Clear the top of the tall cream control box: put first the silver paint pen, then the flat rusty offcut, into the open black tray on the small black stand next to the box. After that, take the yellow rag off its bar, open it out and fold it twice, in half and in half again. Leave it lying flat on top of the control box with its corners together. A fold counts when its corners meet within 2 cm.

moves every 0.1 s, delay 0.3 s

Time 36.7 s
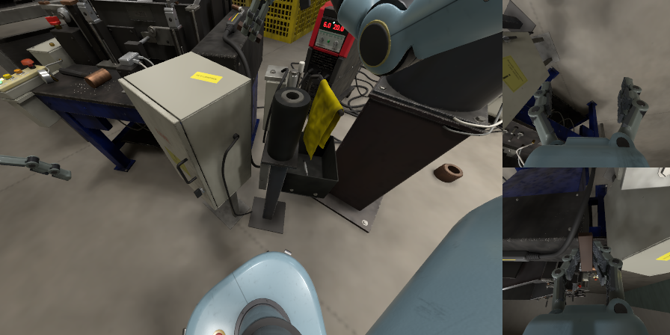C555 R505548403454586524464507407022e562525321 L392579286500600500417500445104e433546222

R545509504499517506500
R546510503499518505500
R547513501498518504500
R548517498497518503500
R549521495496517503500
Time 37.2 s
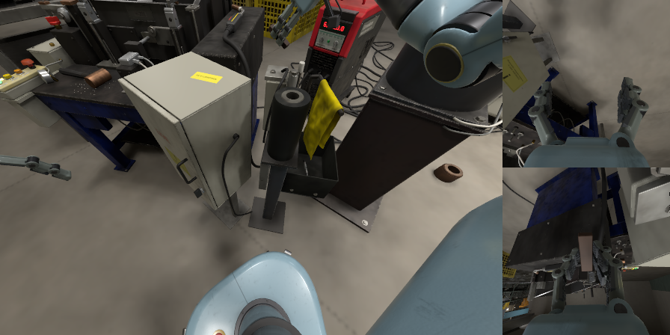C555 R526552406454581537439501421022e587525314 L392579286500600500417500445104e433546222

R547525492496516502500
R544529489495515500500
R538534485493514499500
R533538482492513500500
R527542480491511500500
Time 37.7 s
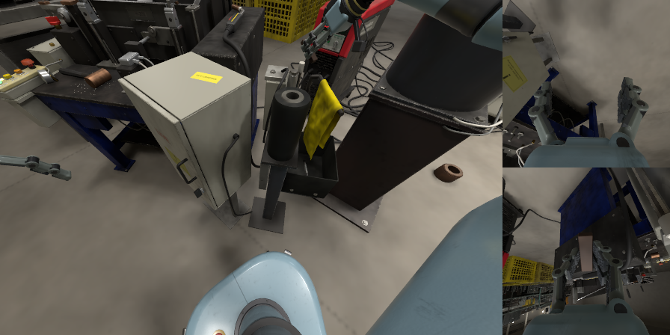C555 R554566404464582545415492447022e607518305 L392579286500600500417500445104e433546222

R522544478491510500500
R517545476490509500500
R513546475490508500500
R508547475490507500500
R504548475490507500500
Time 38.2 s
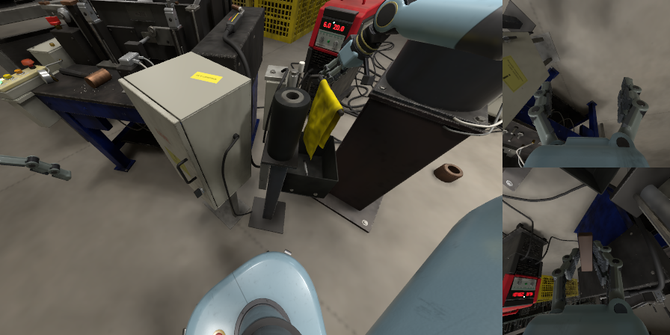C555 R567587394472588538407485466022e610521298 L392579286500600500417500445104e433546222

R499547475489507500500
R496547476489506500500
R492547476490505500500
R488546476491505500500
R484545478492505499500
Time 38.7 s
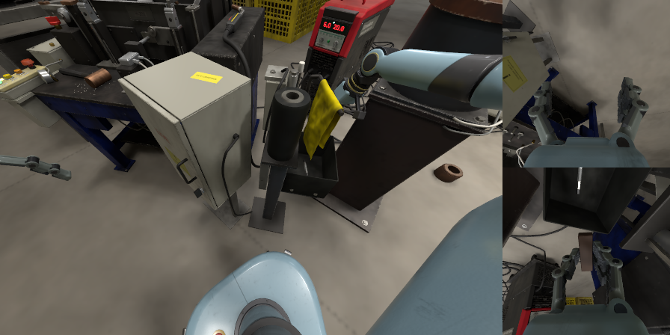C555 R569616380476595522404479484022e599533295 L392579286500600500417500445104e433546222

R482544479493505499500
R479541480493504498500
R478536482494503498500
R480526486496502498500
R487516491497501498500
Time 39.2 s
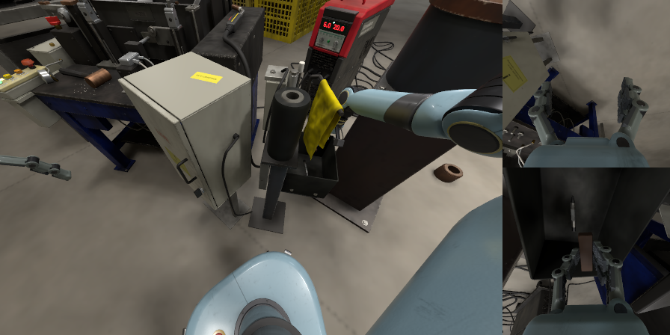C555 R562639369478597510403478495022e580541297 L392579286500600500417500445104e434546222

R494507496
R498501499500500500500
hold
hold
hold
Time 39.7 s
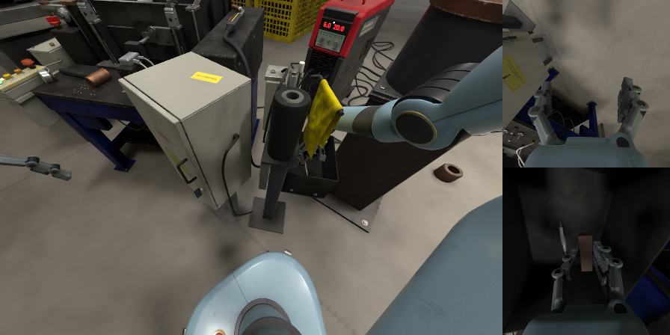C555 R555650364481598505402481498022e570542300 L392579286500600500417500445104e434546222

hold
R501502500e500502501 L500502500
R501509499e501509500 L500509499e500509500
R501517499e501517500 L501518499e500518500
R501524499e498521503 L501525499e500523500
R500525500e496521505 L500525500e500523500
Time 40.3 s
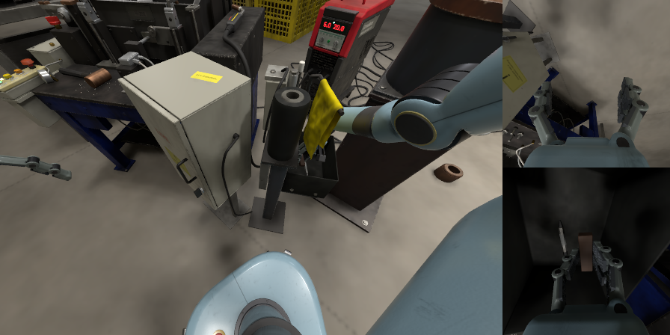C555 R555650363480598505402481498022e570541301 L392580285500600500417500445104e433545222

R500522500e499521502 L500522500500500500500e499522501
R500518501e503522498 L500518500e499521501
R500514502e508524493 L500514500e499521502
R499507501e511520491 L500507500e498516503
L500501500
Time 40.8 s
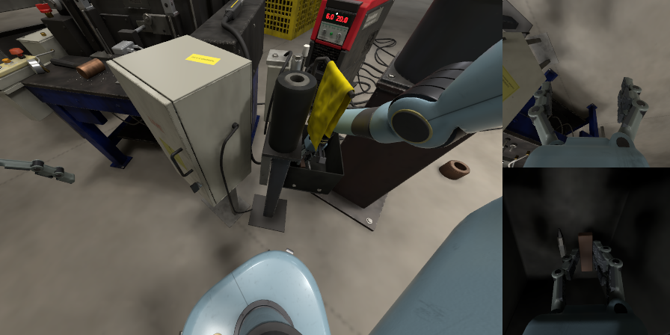C555 R555651363481598505402481498022e569542301 L393581285501600500417500445104e434547221

R500498501
hold
hold
hold
R500501499
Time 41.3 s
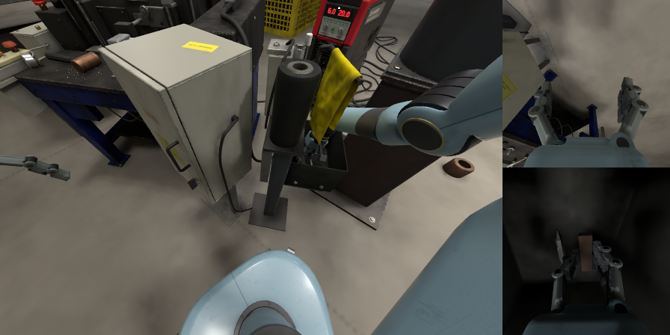C555 R555649363480598505402480498022e572543299 L393578285500600500417500445104e434547222

R500503499
R500504500
R500505500
R500505500
R500505500
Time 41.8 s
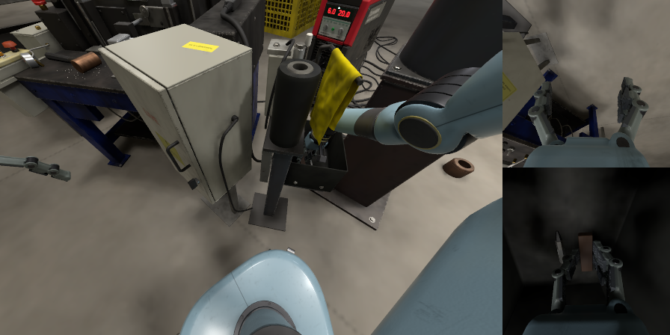C555 R555651363480598505402480498022e571542300 L393578285500600500417500445104e434547222

R500499500
hold
hold
hold
hold
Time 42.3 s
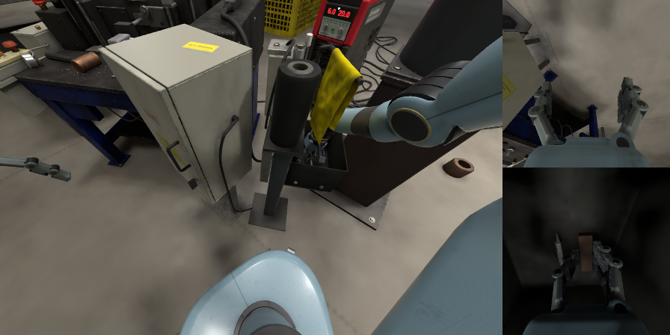C555 R555651363481598505402481498022e569542301 L393579285500600500417500445104e434547222

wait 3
R500499500500501500510
R500499500500501500506
hold
hold
R501497500500500500509
R503487501
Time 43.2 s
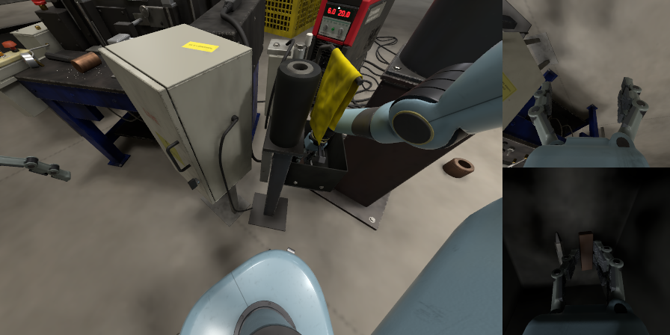C555 R555651363481598505402481499029e569542301 L393579285500600500417500445104e434547222

R507476502502500500500
R513467504506500498500
R517464506509501497500
R514470505509501498500
R509481504507500499500
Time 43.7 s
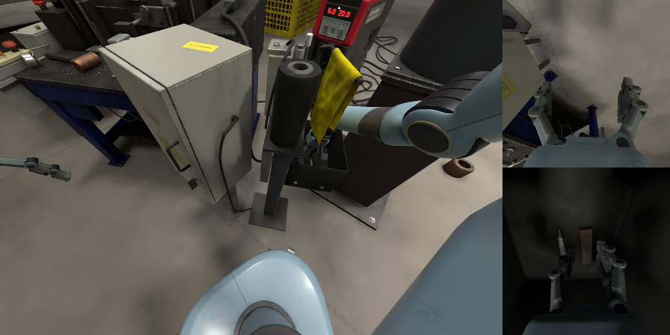C555 R557644364481598507402481499038e581543293 L393579285501600500417500445104e434547222

R505491502503500499500
hold
hold
hold
R500499500 L500499500
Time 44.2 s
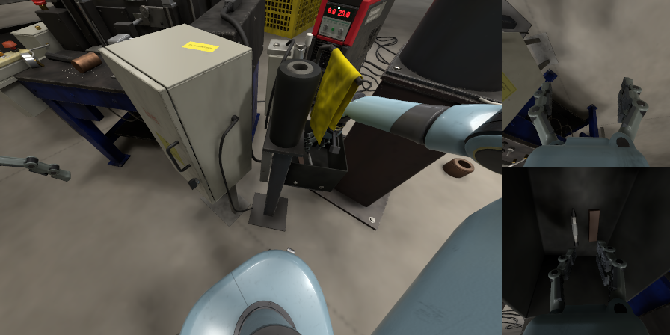C555 R562633366485597519401485498038e591541287 L393579285500600500417500445104e434547222

R500495501e500497500 L500495500e500496500
R499490501e500491500 L500490500e500490500
R499484501501500500500e499485499 L500484500e500483499
R500480500e499481499 L500480500e501479499
R500475500e501478499 L500475500e500477500
R500473499e503478499 L500473500e500477500
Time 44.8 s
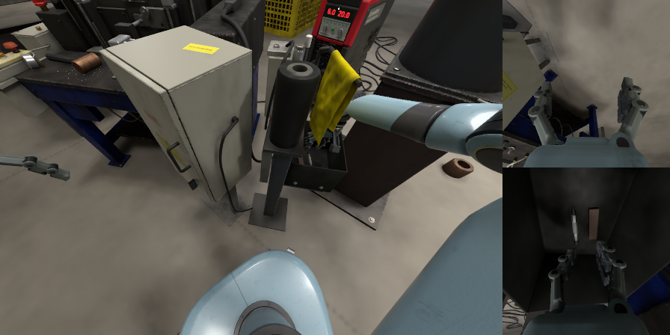C555 R562632366485597519401485498038e591540287 L393578285500600500417500445104e434545222

R500476499e501479499 L500475500e500477500
R500479500e499479500 L500479500e501478499
R500480500e499479500 L500480500e501478498
R500479500e499479500 L500479499e501478499
R500480499e498479500 L500480499e501478498
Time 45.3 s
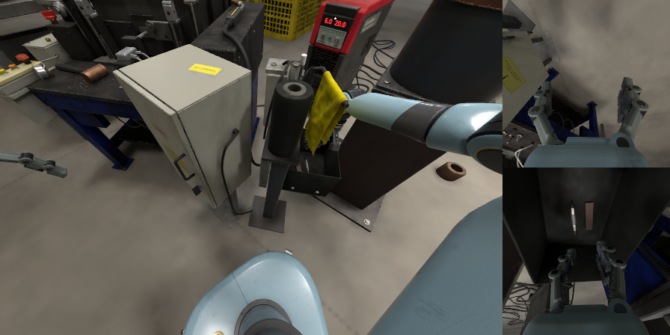C555 R562631367485597519401485498038e591541287 L392576286500600500417500445104e433544223

R500480500e498479500 L500480500e501478498
R500479500e499479500 L500479500e501478499
R500479499e500479500 L500479500e501478499
R500479499e499479500 L500479499e501478499
R500479499e499479500 L500479499e501478499
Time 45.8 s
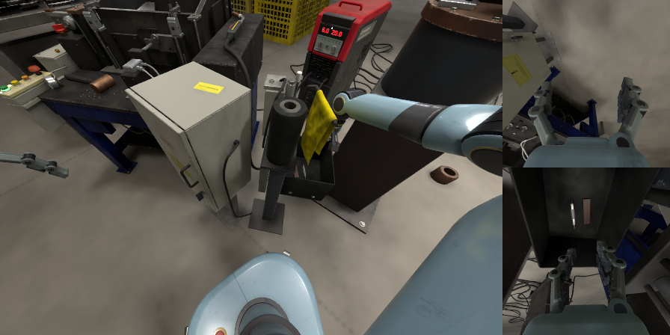C555 R561631367485597520401485498038e590542287 L392577286500600500417500445104e433545223

R500479500e499479500 L500479500e501478499
R501479499e500479500 L500478500e500478500
R500479500e499479500 L500479500e501479499
R500480500e498479501 L500481500e501479499
R500483500e496480501 L500484499e501479498
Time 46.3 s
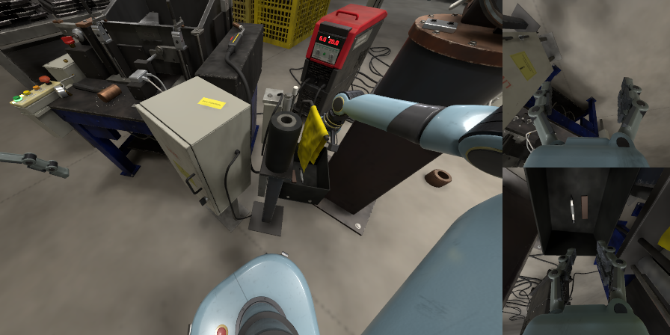C555 R561632368485597519401485498038e590541287 L392578286500600500417500445104e433544223

R501488499e495483502 L500488500e501483498
hold
L501499499
hold
R500498500 L500498500
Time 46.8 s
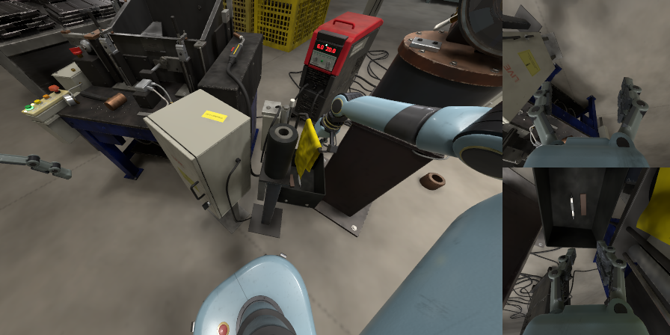C555 R561634368485597519401485498038e588543288 L392580287500600500417500445104e433545223

hold
hold
R505503498502495499500
R511508496506489497500
R513511494509485496500
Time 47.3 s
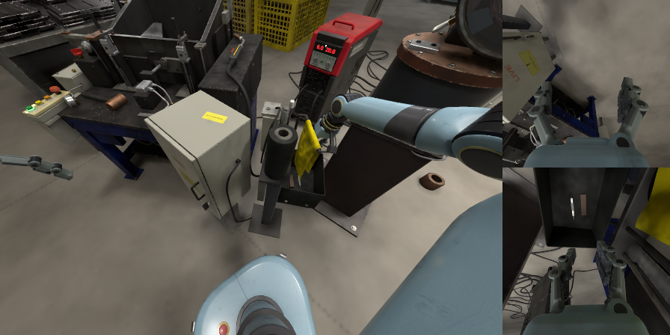C555 R561634367485597520401485497038e588543287 L392580287500600500417500445104e433545223

R512510493510484496500
R511509491510485496500
R510509491510485495500
R508509491510484495500
R507508490510484495500
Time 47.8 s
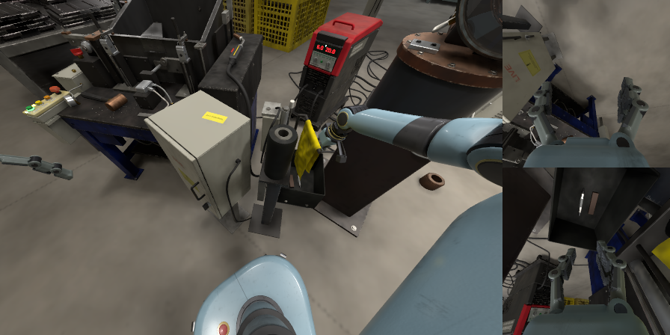C555 R567639364485594530404494471038e592544281 L392580287500600500417500445104e433545223

R505508489510485495500
R504508488510485494500
R503507488510485494500
R502506488510486494500
R502506486510486494500
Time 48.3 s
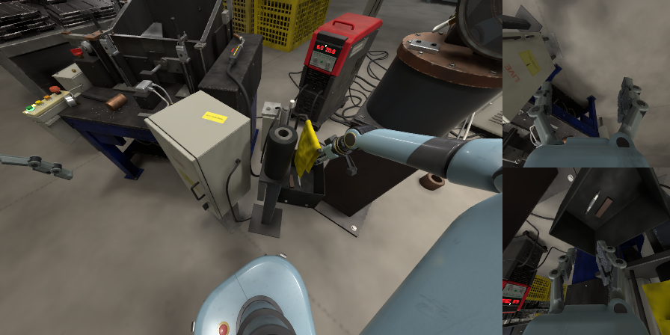C555 R571644358483588544419513443038e595545273 L392580287500600500417500445104e433545223

R501506485510486493500
R500505486510486493500
R499504485511486493500
R499504484511486492500
R499503484511487492500
